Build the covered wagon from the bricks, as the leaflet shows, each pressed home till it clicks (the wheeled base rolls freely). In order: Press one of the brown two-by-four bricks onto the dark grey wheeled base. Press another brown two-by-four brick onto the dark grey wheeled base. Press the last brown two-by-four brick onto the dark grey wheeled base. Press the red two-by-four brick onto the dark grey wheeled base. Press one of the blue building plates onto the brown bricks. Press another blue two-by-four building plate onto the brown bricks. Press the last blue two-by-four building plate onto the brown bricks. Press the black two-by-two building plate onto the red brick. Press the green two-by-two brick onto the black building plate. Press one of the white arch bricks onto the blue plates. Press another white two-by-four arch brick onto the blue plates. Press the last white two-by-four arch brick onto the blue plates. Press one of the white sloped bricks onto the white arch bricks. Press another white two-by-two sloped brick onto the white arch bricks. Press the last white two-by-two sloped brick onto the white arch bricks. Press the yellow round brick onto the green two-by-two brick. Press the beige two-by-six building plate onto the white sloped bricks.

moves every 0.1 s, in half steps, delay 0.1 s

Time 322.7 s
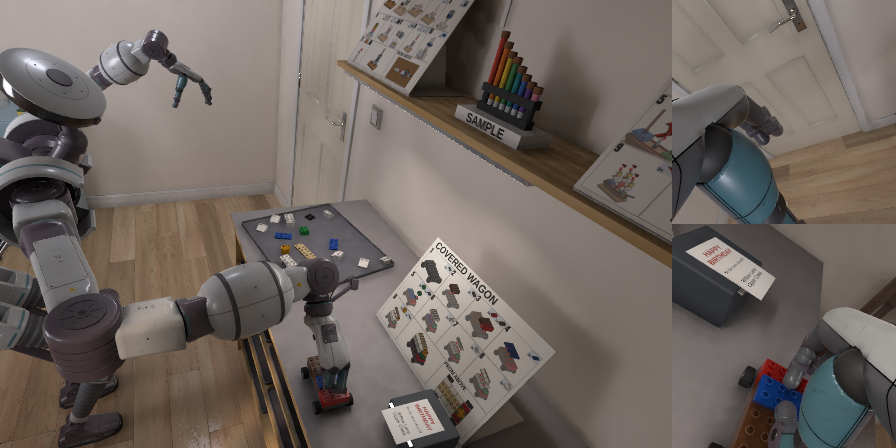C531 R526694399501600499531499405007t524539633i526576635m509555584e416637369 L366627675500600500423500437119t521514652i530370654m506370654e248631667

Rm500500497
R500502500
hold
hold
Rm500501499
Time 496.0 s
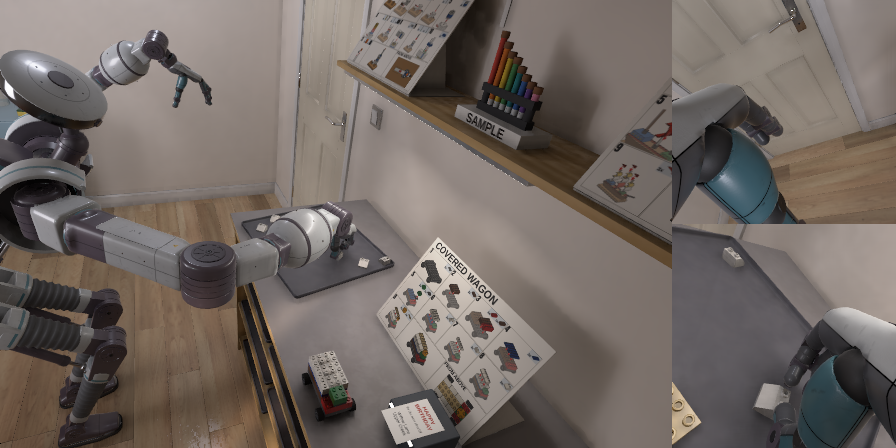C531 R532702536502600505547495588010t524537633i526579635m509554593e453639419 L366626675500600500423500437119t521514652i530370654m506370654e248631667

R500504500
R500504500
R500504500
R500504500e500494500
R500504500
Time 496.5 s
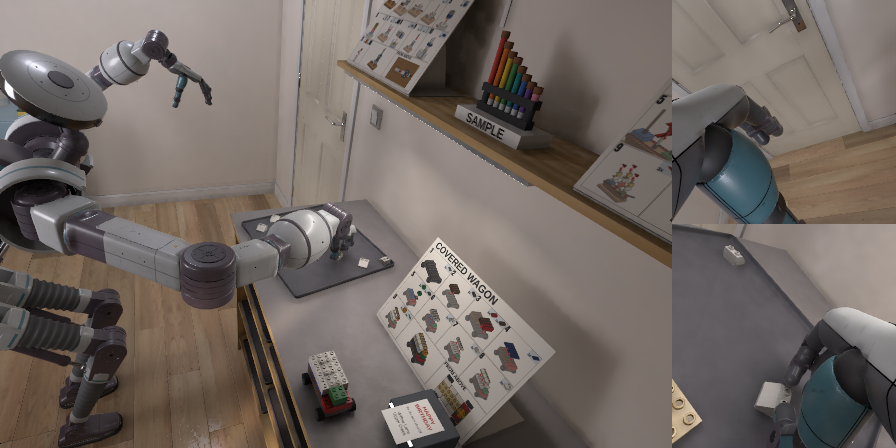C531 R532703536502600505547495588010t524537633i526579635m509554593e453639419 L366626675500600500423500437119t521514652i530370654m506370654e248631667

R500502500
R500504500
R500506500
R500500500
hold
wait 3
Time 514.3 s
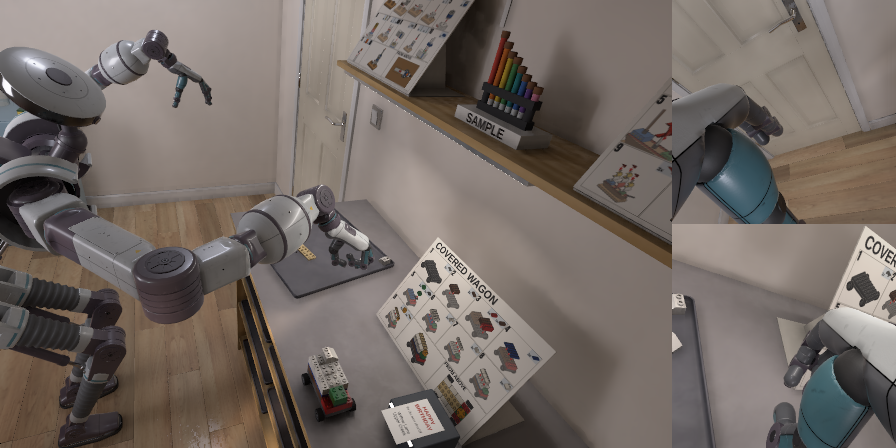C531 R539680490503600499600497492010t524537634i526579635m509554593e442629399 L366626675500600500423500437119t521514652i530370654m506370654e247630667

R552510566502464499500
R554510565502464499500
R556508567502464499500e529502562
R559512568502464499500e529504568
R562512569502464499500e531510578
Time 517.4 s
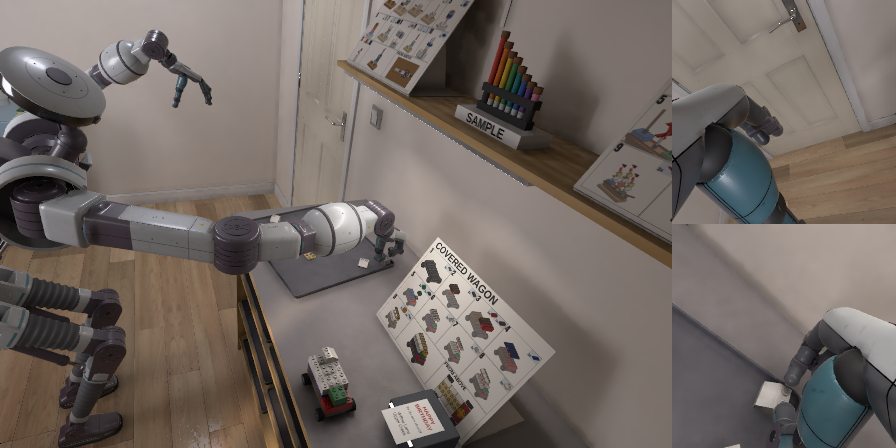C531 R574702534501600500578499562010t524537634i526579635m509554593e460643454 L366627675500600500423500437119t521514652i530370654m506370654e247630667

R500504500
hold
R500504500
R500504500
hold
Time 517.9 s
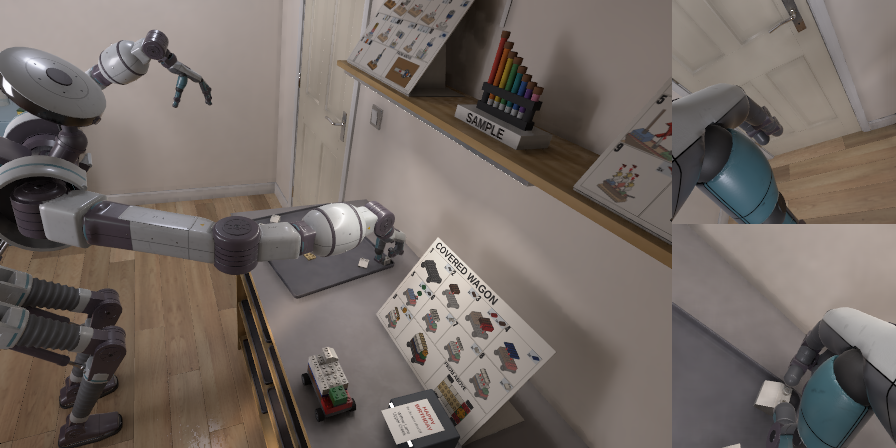C531 R574703534501600500578499562010t524537634i526579635m509554593e460643454 L366626675500600500423500437119t521514652i530370654m506370654e247630667

R499504498
R499506498
R500500500
Rt500499500
hold
hold
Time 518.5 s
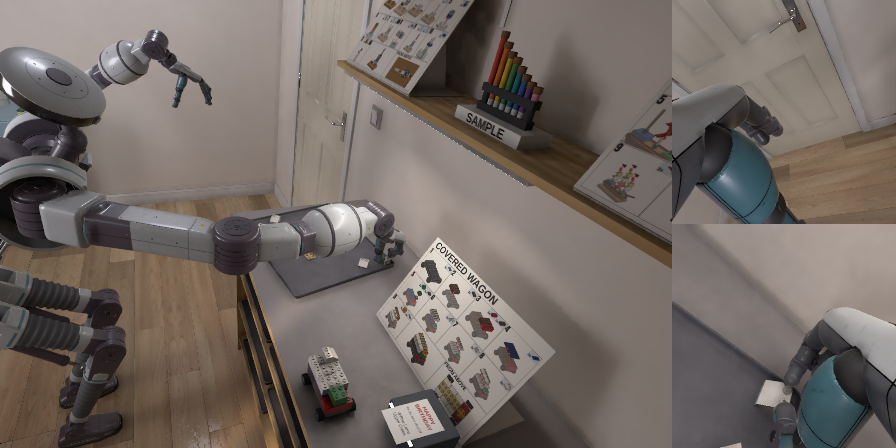C531 R574703534501600500578499562010t524537633i526579635m509554593e460643453 L366627675500600500423500437119t521514652i530370654m506370654e247630667

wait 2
Rt500502500i500499501
Rt500505500i500496501
Ri500495500
Rt500499500i500498500
Rt500501498i500498498m500500499
Rt501503498i501496498m500500496
hold
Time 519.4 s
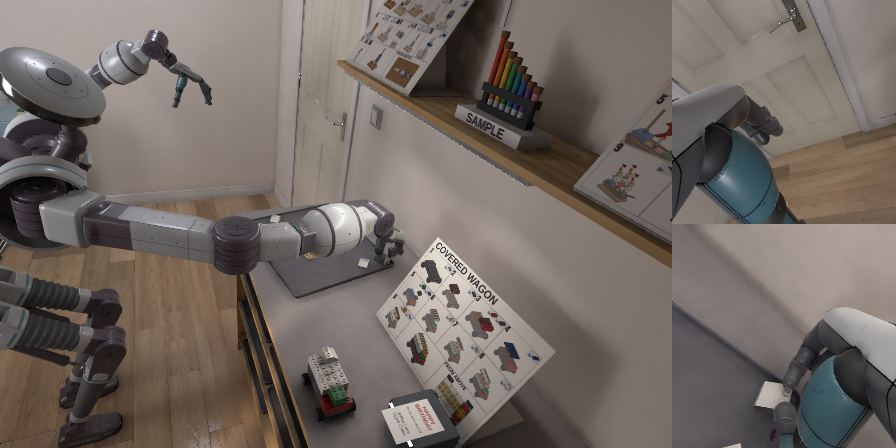C531 R574703534501600500578499562008t524538634i526577636m509554593e460643453 L366626675500600500423500437119t521514652i530370654m506370654e247630667

Rt501505498i501495498m500500496
Rt501506498m500500496
R500502500m500500496
Rm500500496
hold
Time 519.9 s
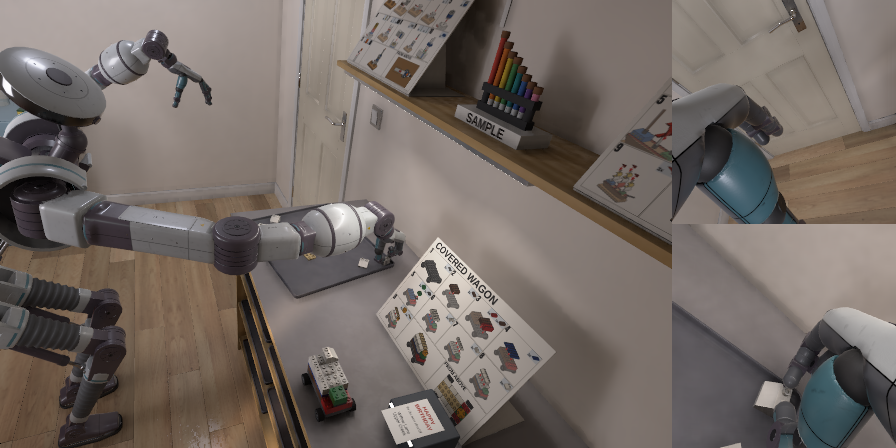C531 R574703534501600500578499562008t524538633i526577635m509555586e460643453 L366626675500600500423500437119t521514652i530370654m506370654e247630667

Ri501494498m500500496
hold
Rm500500496
R500500500
R500498500m500501498
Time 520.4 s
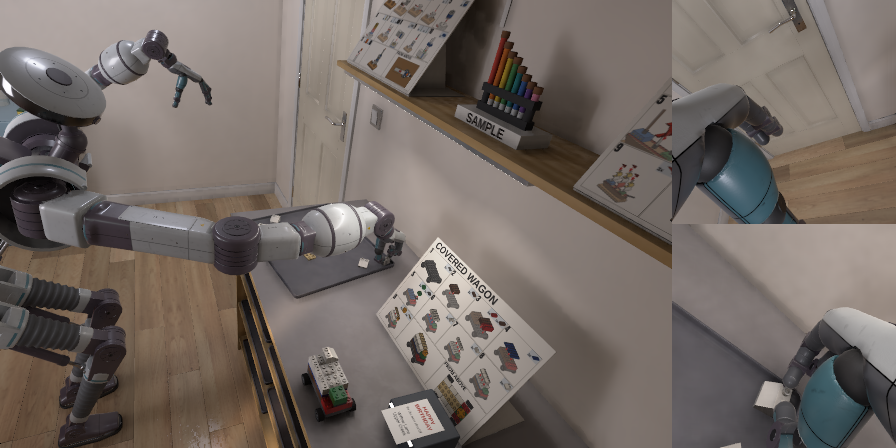C531 R574703534501600500578499562008t524538633i527577635m509555581e460643453 L366626675500600500423500437119t521514652i530370654m506370654e247630667

R500496500
R500494500
R500492500
R500490500
R500490500
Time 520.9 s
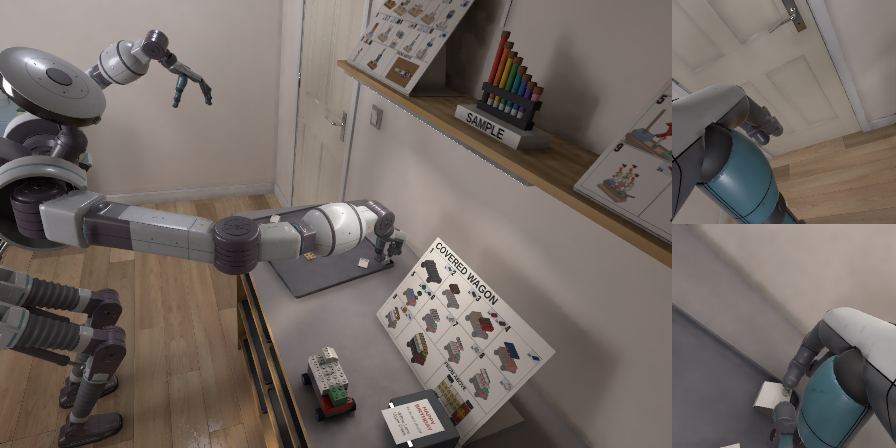C531 R574702534501600500578499562008t524538634i527577636m509556579e460643453 L366626675500600500423500437119t521514652i530370654m506370654e247630667

hold
hold
hold
R500494500
R500486500
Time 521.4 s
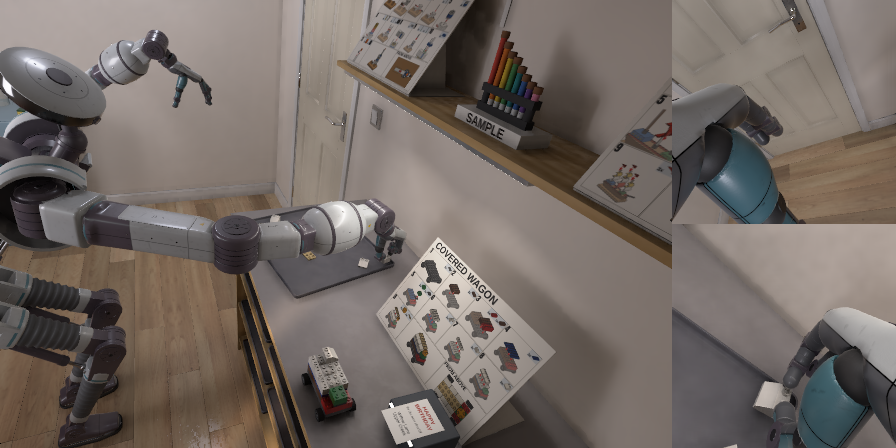C531 R574700534501600500578499562008t524538634i527577636m509556579e460642453 L366626675500600500423500437119t521514652i530370654m506370654e247630667

R499476498
R497468497500502500500
R495456493500504500500
R491448486500506500500
R478450470500510500500e493468445
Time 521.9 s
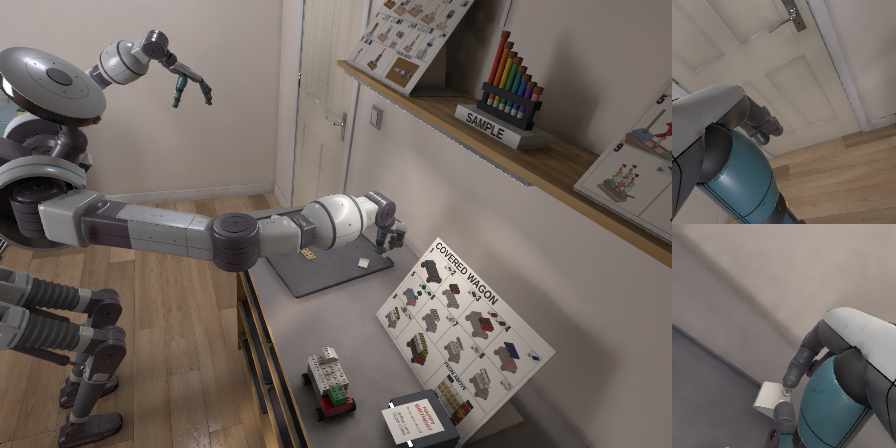C531 R573692533501600500579499561008t524538634i527577636m509556579e460639451 L366627675500600500423500437119t521514652i530370654m506370654e247630667

R464456456500516500500e487466419
R453464436500522500500e480472401
R445478425501526502500e473480393
R442484419501530502500e467482393
R439488422501532502500e467488404
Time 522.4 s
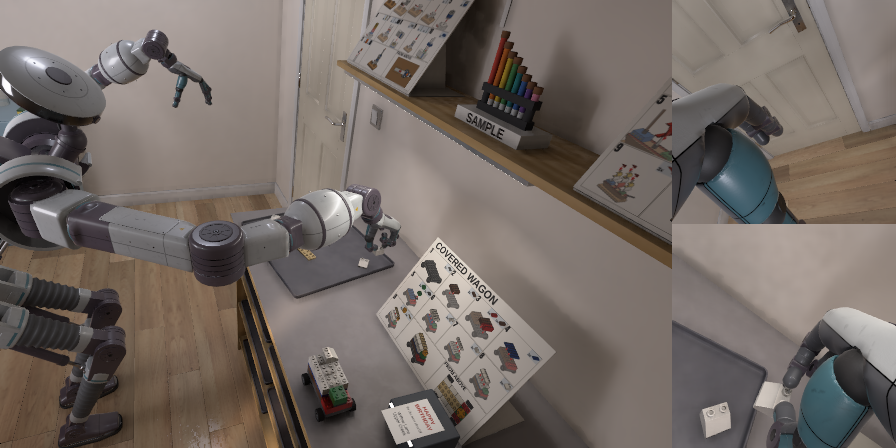C531 R562682518502600500589498545008t524538634i527577636m509556579e456632429 L366626675500600500423500437119t521514652i530370654m506370654e247630667

R438488425501534502500e466490414
R441482426501536502500e465488423
R443486425499536503500e467492433
R448488428499536503500e468496442
R451488431499536503500e471496451
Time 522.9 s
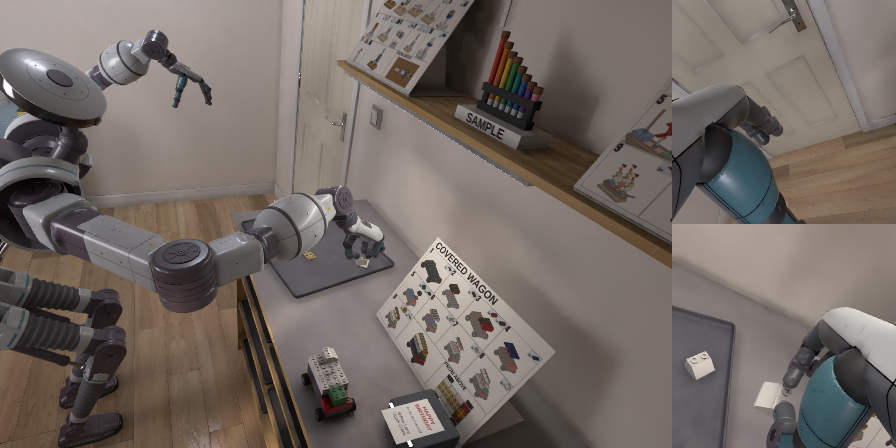C531 R546679498502600501599498514008t524538634i527577636m509556579e446629405 L366626675500600500423500437119t521514652i530370654m506370654e247631667

R454490432499536503500e469496452
R457492430499536503500e471498457
R460490427499536503500
R462490427499536503500
R464492426496536501500
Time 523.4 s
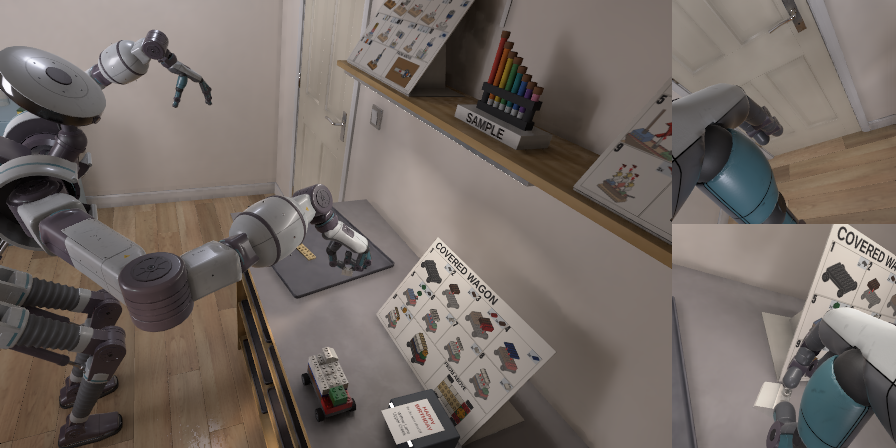C531 R534676479502600501598498480008t524538634i527577636m509556579e438629392 L366626675500600500423500437119t521514652i530370654m506370654e247630667

R468490424496536501500
R474490424499536503500
R477490421499536503500
R480490416499536503500
R483492413499534503500
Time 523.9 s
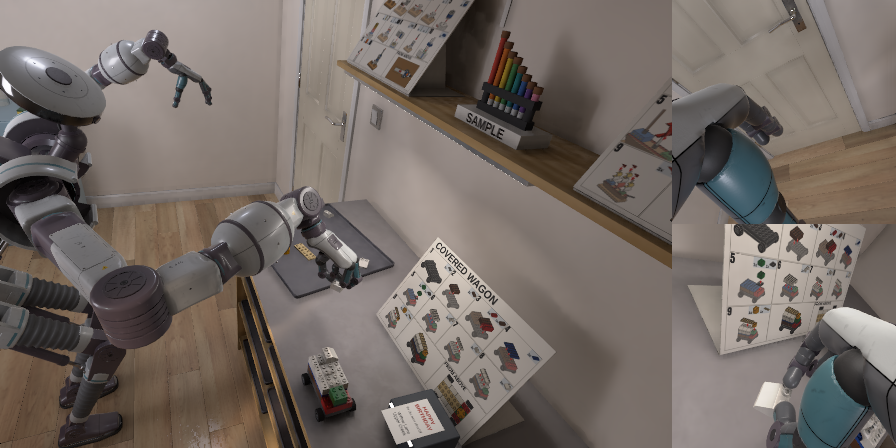C531 R526673458502600500586498449008t524538634i527577636m509556579e430630382 L366627675500600500423500437119t521514652i530370654m506370654e247630667

R488492411499534503500e478498474
R493494407496536501500e479498478
R496492403496536501500e480500480
R500496402499536503500
R504496401498534501500
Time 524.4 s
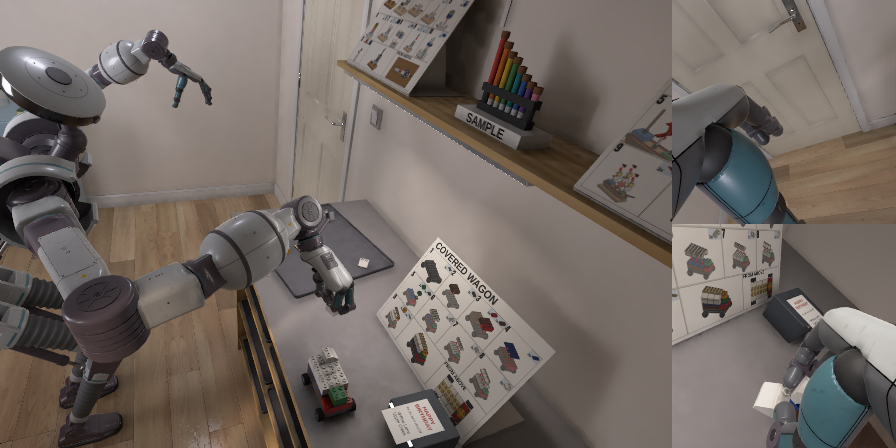C531 R523671434502600499566498425008t524538634i527577636m509556579e423631375 L366626675500600500423500437119t521514652i530370654m506370654e247630667

R508498401498532501500
R509498403498528501500
R509506414498522501500
R505518428498518501500
R503530450498512501500
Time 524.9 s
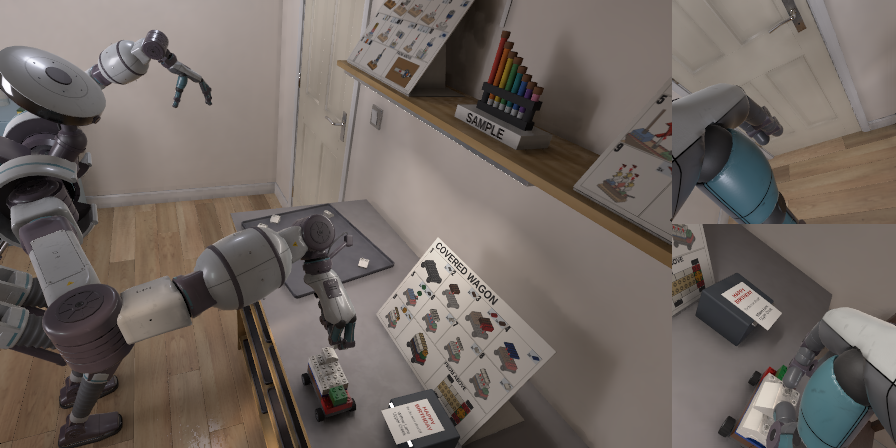C531 R525672409501600499544498410008t524538634i527577636m509556579e418632370 L366626675500600500423500437119t521514652i530370654m506370654e247630667

R502540471500508500500
R501540487
R500532496
R498522501497500499500
R498512501
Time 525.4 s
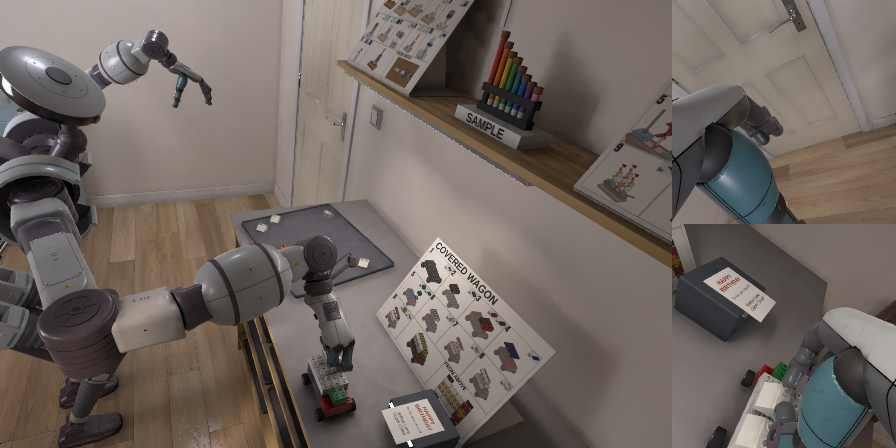C531 R526681403501600499540498408008t524538634i527577636m509556579e416634369 L366626675500600500423500437119t521514652i530370654m506370654e247630667

hold
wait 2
R500502500502500499500
hold
R498504501501500497500
R499504503501500497500
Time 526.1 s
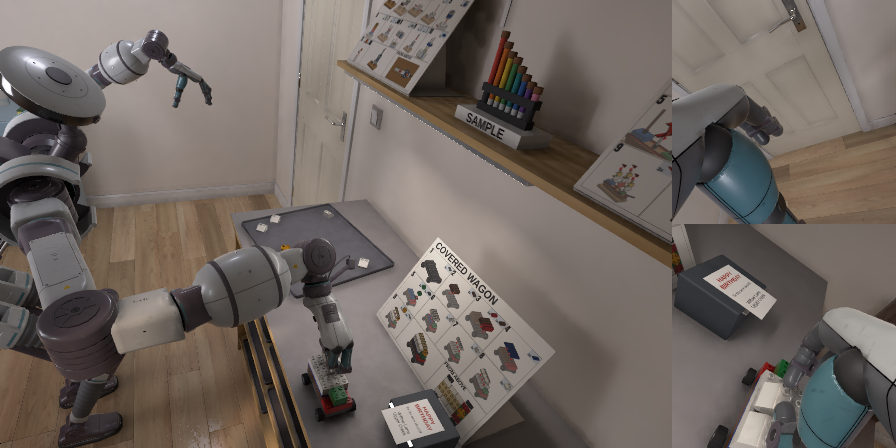C531 R525682403502600499539498408008t525538634i527577636m509556579e415635368 L366626675500600500423500437119t521514652i530370654m506370654e247630667

R498504501501500497500
R498502501501500497500
hold
R500502500
hold
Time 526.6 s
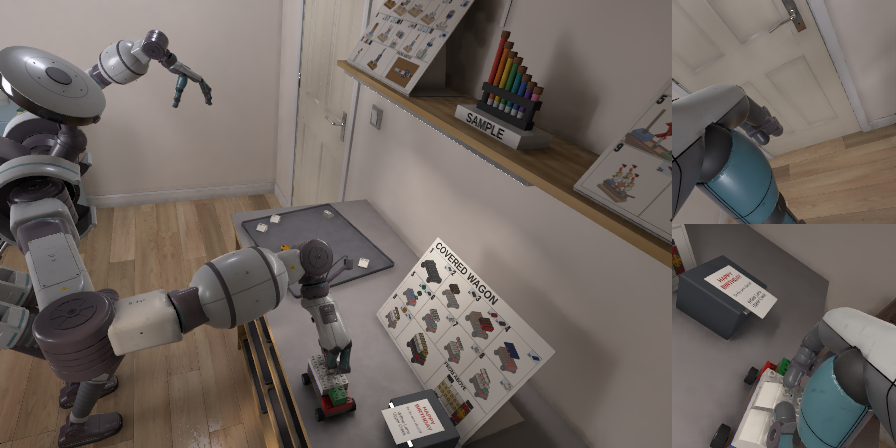C531 R525683403504600499539498408008t524538634i527577636m509556579e414635368 L366626675500600500423500437119t521514652i530370654m506370654e247630667

hold
hold
R499500503501500497500
hold
hold
hold
